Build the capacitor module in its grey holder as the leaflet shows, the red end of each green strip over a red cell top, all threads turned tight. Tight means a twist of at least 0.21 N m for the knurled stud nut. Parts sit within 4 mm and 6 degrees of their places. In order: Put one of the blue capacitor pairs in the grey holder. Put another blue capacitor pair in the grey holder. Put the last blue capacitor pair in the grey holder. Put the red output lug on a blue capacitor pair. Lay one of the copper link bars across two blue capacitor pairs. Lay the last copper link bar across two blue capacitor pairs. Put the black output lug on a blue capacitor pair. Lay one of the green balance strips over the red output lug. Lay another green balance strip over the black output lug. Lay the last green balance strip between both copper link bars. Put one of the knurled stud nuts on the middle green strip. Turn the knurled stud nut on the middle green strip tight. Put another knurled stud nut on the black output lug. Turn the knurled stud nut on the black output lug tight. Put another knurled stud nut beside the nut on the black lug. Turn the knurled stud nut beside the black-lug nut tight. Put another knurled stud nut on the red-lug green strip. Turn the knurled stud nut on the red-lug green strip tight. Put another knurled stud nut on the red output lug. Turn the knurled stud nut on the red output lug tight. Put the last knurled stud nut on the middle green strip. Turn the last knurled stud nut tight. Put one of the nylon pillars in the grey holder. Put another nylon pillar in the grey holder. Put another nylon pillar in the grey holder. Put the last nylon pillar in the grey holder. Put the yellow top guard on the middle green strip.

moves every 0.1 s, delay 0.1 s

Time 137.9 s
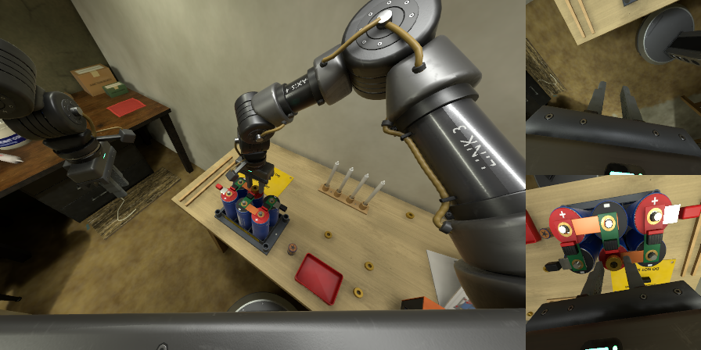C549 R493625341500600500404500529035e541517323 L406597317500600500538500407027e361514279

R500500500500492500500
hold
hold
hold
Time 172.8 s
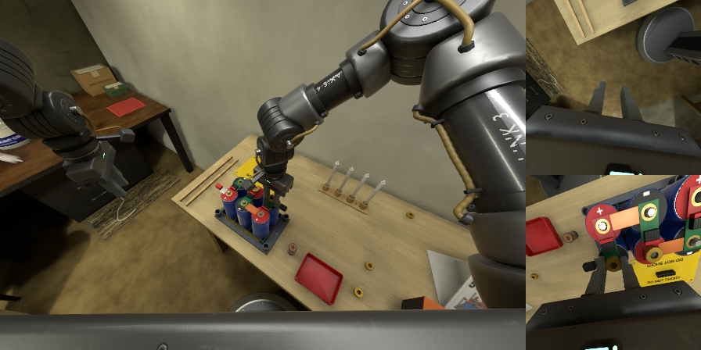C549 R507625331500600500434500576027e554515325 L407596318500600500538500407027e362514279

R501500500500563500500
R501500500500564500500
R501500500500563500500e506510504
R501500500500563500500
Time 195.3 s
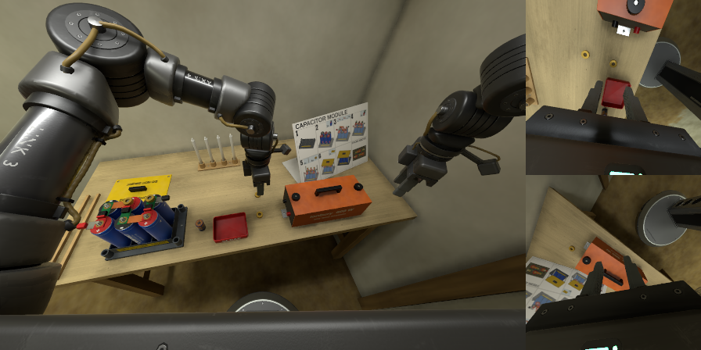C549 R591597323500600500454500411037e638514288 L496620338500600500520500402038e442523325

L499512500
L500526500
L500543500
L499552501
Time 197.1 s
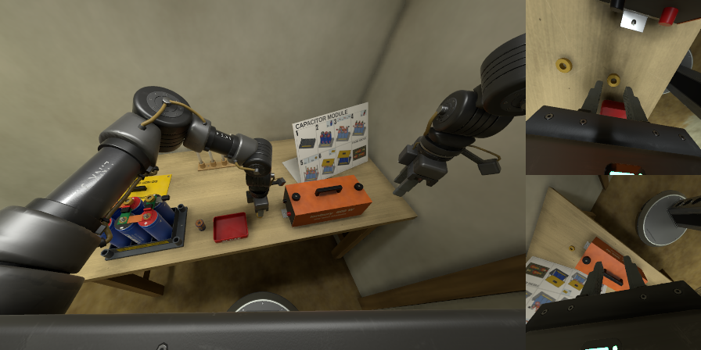C549 R591597323500600500454500411037e638514288 L496660338500600500520500402038e448554329

L500518500
L500512499
L500505500
hold
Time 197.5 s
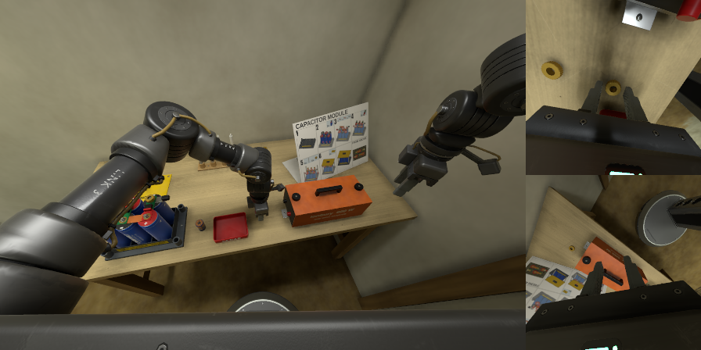C549 R591597323500600500454500411037e638514287 L496667338500600499521499402038e449559328

L500500500
hold
hold
L500500500500500500462
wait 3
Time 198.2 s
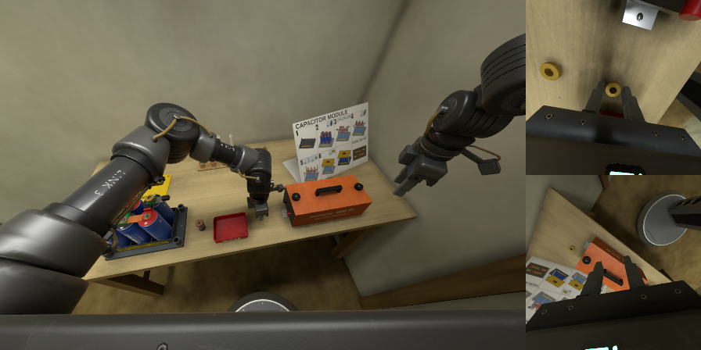C549 R591597323500600500454500411037e638514288 L496667338500600499521500402027e449559328

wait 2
L496493499500499500500
L490481497500497500500
L478469495500494500500e474473504
L463463491500490500500e460468503
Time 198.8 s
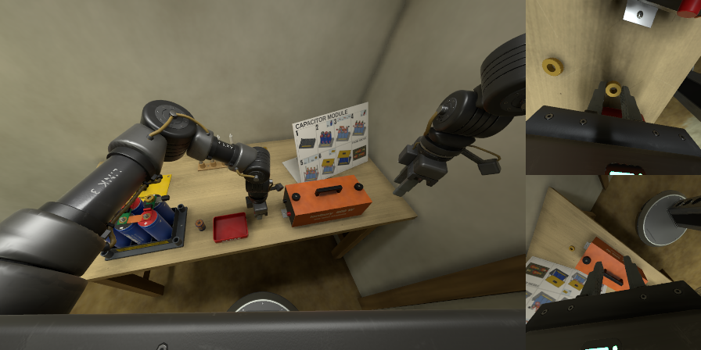C549 R591597323500600500454500411037e638514287 L494662337500600500523500403027e444553329

L451462488500487500500e446468501
L444464486500485499500e439468497
L442468486499484500500
L441470486499483500500
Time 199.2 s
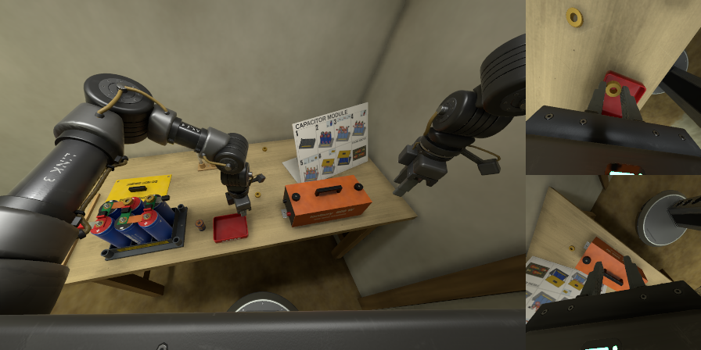C549 R591598323500600500454500411037e638514288 L474649332501600501541500409027e422542328

L441470485499483500500
L441470485500484500500e438475476
L441471485500484501500e443475472
L441471485499484501500e443477467
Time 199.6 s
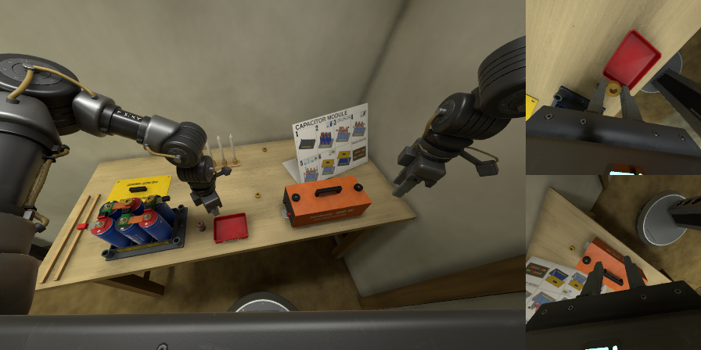C549 R591597323500600500454500411037e638514287 L451636326501600501560500420027e397531318

L441470486499483501500e443479462
L441471486500483500500e443481455
L441474485500484500500
L441478485500484500500
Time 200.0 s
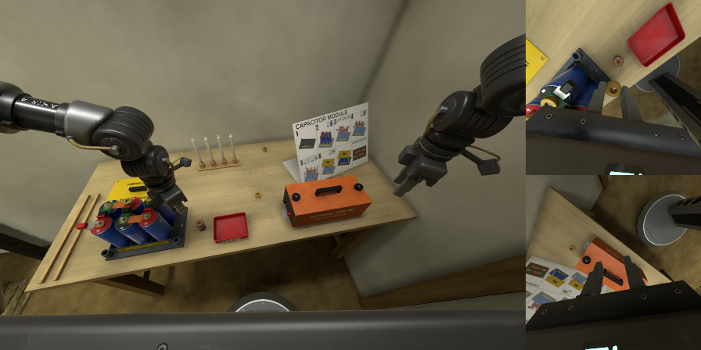C549 R591597323500600500454500411037e638514287 L427624319501600501577500436027e373524300

L448488487499485501500
L460500490499489501500
L476507495499493501500
L489506499
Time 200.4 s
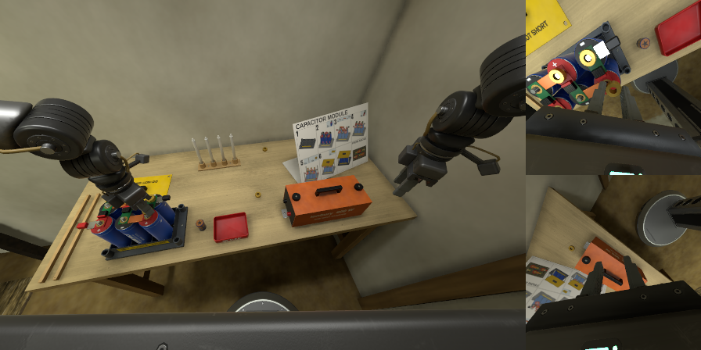C549 R591597324500600500454500411037e639514288 L409621314501600500587499451027e361527286

L498502501
hold
hold
hold
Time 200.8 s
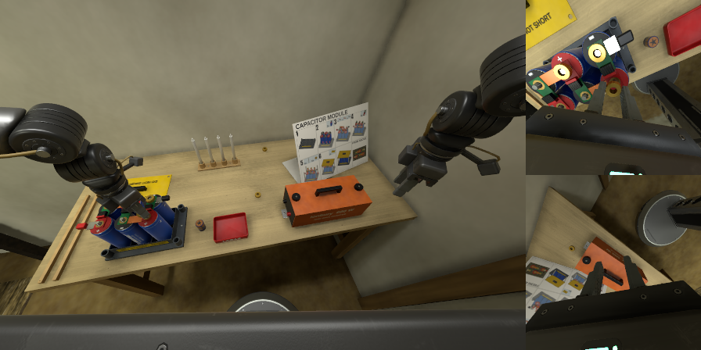C549 R591597323500600500454500411037e638514287 L407622314500600500588500453027e360527285

hold
L500500500
hold
hold
L501501499
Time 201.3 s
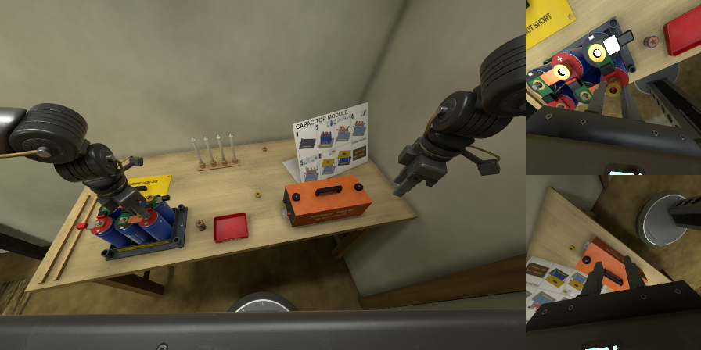C549 R591597323500600500454500411037e638514288 L407622314500600500588500453027e360527285

L501502498
hold
L501501499
hold
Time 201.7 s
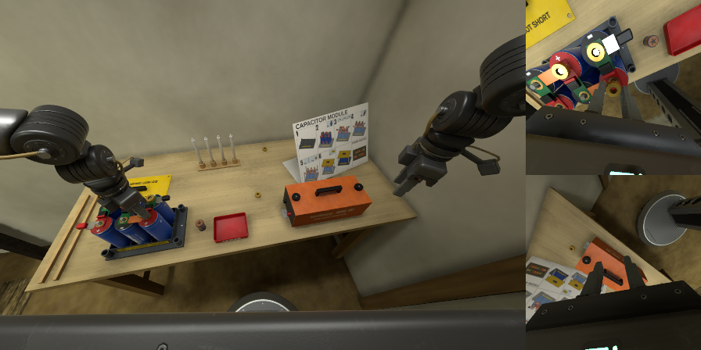C549 R591597323500600500454500411037e638514288 L408623314500600500588500453027e360528286

hold
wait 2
L500501500
L500502499
L500503499
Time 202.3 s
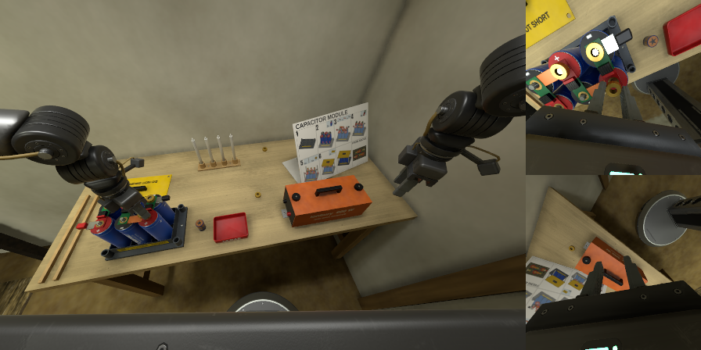C549 R591597323500600500454500411037e638514288 L408623314500600500588500453027e360528286

L500503500
L500503500
L500503500
L500503500e499508501
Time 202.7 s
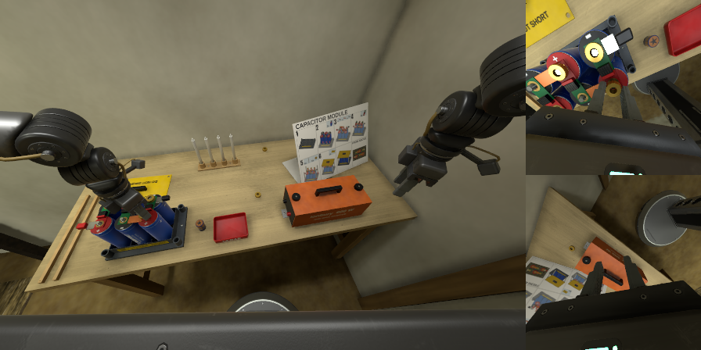C549 R591597323500600500454500411037e638514288 L408624314500600500588500453027e360529286

L501502500e497508500
L500500500e501498500
hold
hold
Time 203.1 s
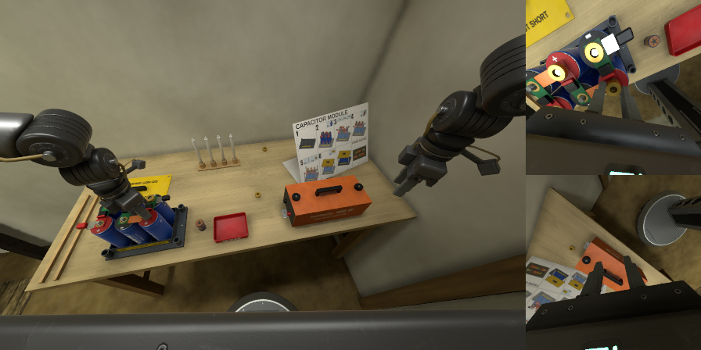C549 R591597323500600500454500411037e638514288 L408624314500600500588500453026e360529286

hold
hold
hold
L501500500501524500500
L502500500501548500500
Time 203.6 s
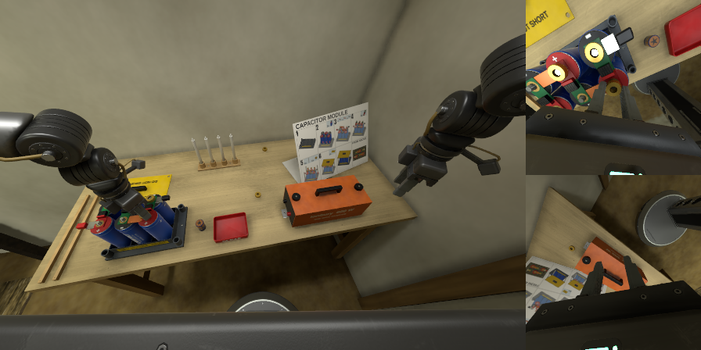C549 R591597323500600500454500411037e638514288 L408624314500600500587500451026e360529286

L502500500500561500500e500498501
L502500499500563500500
L502500499500563500500
L502500499500564500500e500500500
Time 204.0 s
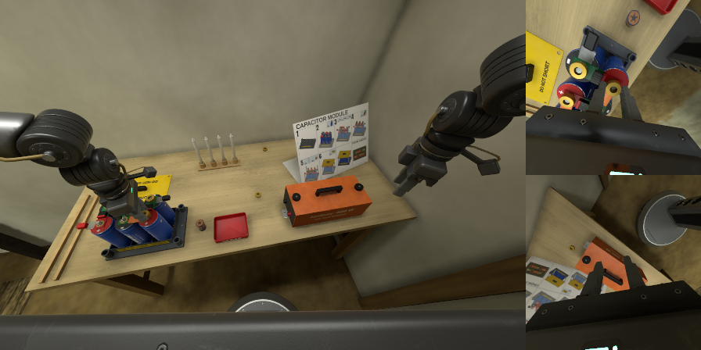C549 R591597323500600500454500411037e638514288 L408625314500600500524500403026e361529286

L502500499500563500500
L502500498500563500500
L502500498500562500500e500500500
L502500498499564500500
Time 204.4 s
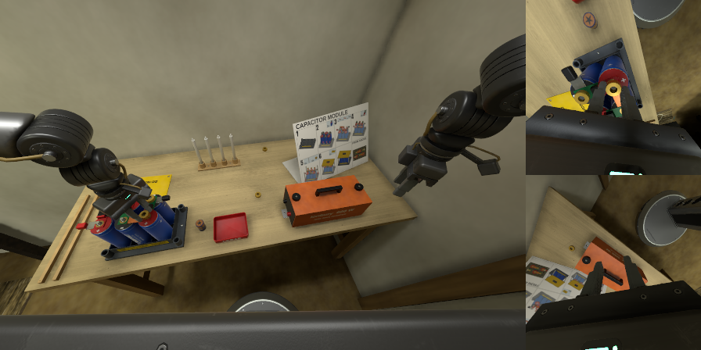C549 R591597323500600500454500411037e638514287 L408625314500600501441500419026e361529286

L502500498499563500500
L502500498499564500500e499499500
L501500497499562500500
L501500497499563500500
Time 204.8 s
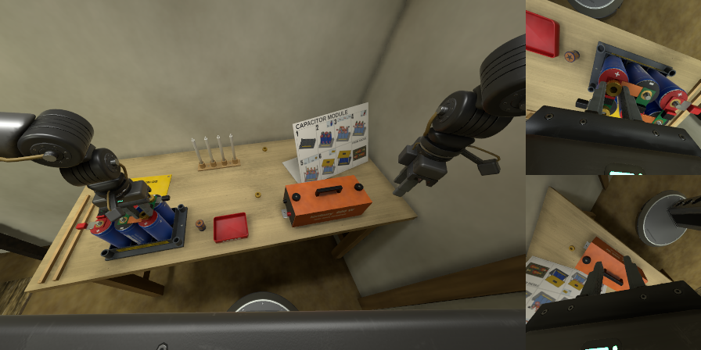C549 R591597323500600500454500411037e638514287 L408625314500600501400500492026e361529287

L501500497499563500500e500500500
L501500497499563500500
L500500498499563500500e500498500
L500500498499563500500
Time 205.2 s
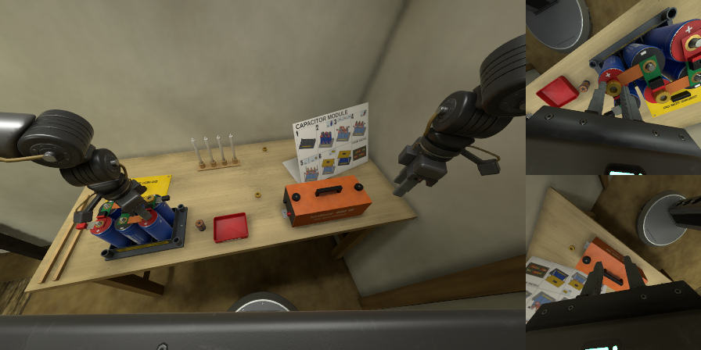C549 R591597323500600500454500411037e638514287 L408625314500600501429499570026e361529286

L500500498500563500500
L500500498500563500500e501500500
L500500498499563500500
L500500498499563500500
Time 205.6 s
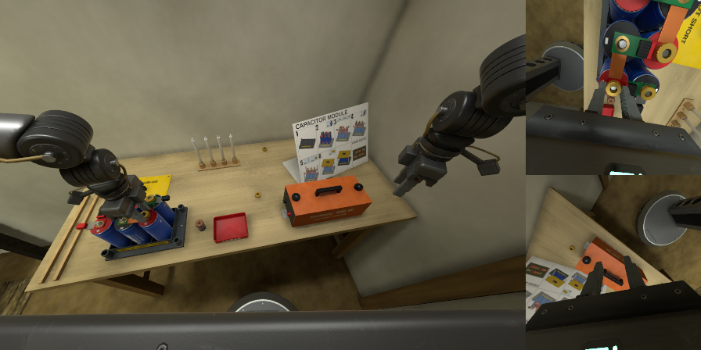C549 R591597323500600500454500411037e638514287 L408625314500600501508499600026e361529286

L500500499500563500500e501499500
L500500499500558500500
L500500499500538500500
L500500499500516500500
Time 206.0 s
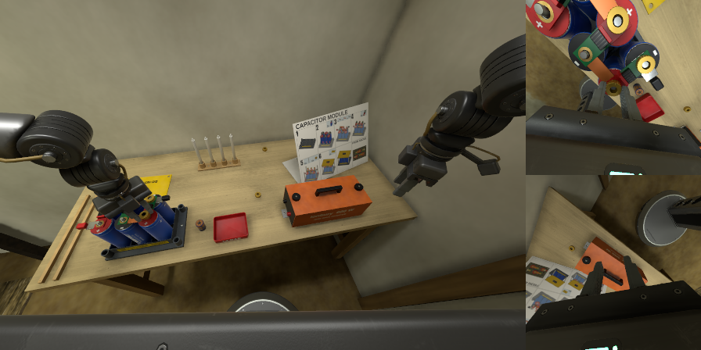C549 R591597323500600500454500411037e638514288 L408625314500600501578499562026e360529286

hold
hold
L500500499500500500510
L500500499500500500509
hold
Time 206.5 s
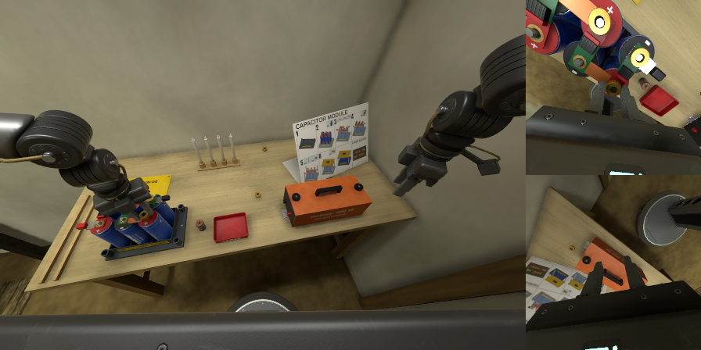C549 R591597323500600500454500411037e638514287 L408625314500600501582499557026e360529286

hold
L500499500500495500500
L500499501500475500500
L500499501500452500500e502498501
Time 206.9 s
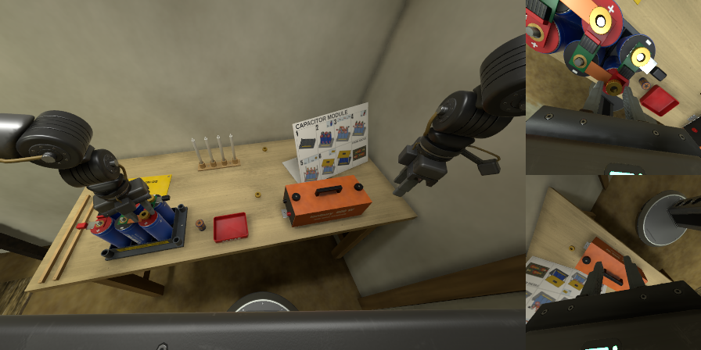C549 R591597323500600500454500411037e638514288 L408625313500600500579499561035e360529286

L500500500500439500500
L500499500500436500500
L500500499500435500500e500499500
L500500500500436500500
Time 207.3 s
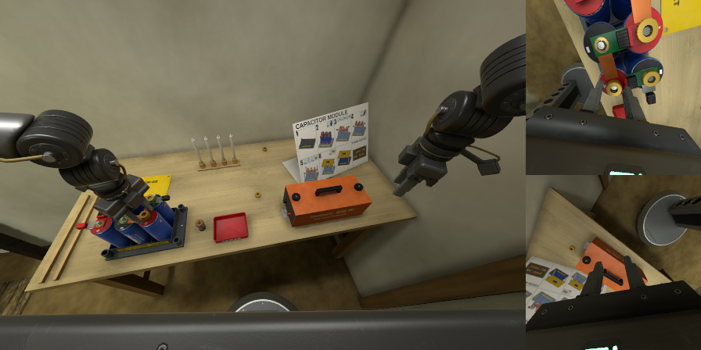C549 R591597323500600500454500411037e638514288 L408624314500600500509500600035e360529286

L500500500500436500500
L500500500500435500500e500500500
L500500500500436500500
L500500500500435500500
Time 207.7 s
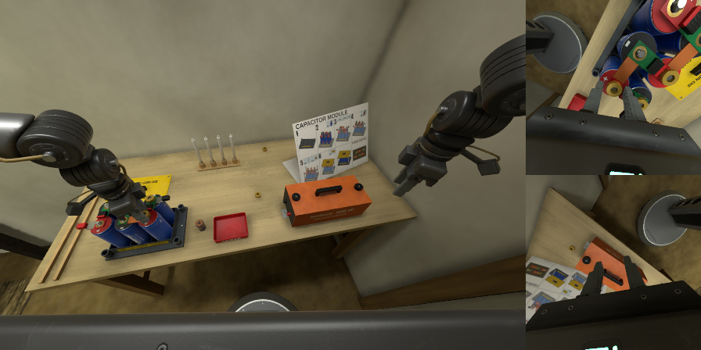C549 R591597323500600500454500411037e638514288 L408625314500600500428500570035e361529287

L500500500500436500500e500499500
L500500500500436500500
L500499500500437500500
L500500499500436500500e500500500
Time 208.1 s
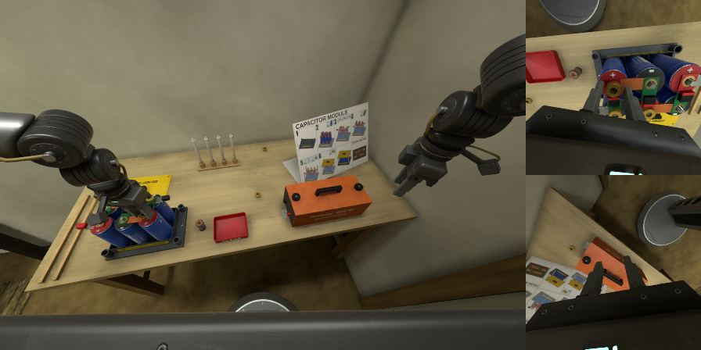C549 R591597323500600500454500411037e638514288 L408625314500600500401500489035e360529286

L500500499500435500500
L500500500500436500500
L500500500500436500500e502500501
L500500500500436500500
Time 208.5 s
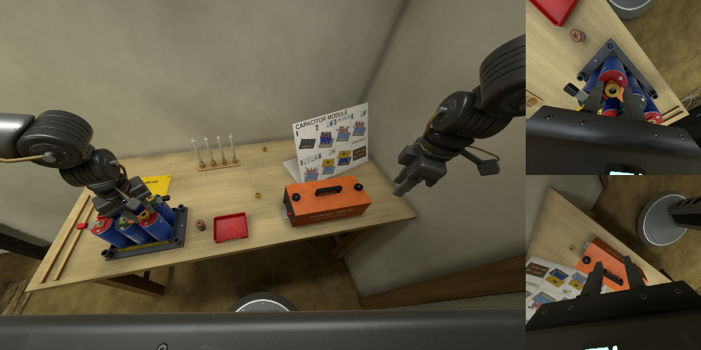C549 R591597323500600500454500411037e638514288 L408625314500600500446500416035e360530286

L500500500500435500500
L501499500500435500500e501500501
L500500500500436500500
L500500500500436500500e500498500
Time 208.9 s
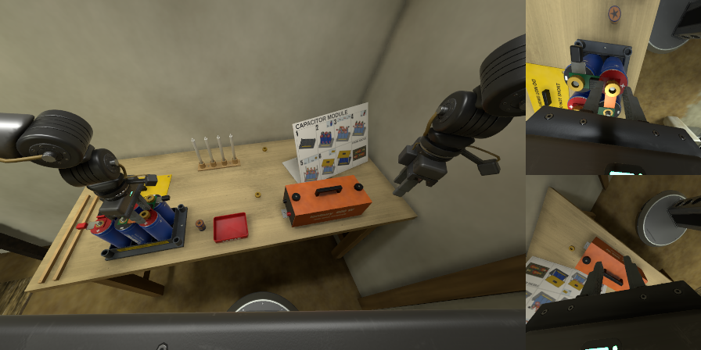C549 R591597323500600500454500411037e638514288 L408625314500600500532500405035e360529287

L500500500500436500500
L500499500500436500500
L500500500500435500500e500499500
L500500499500440500500
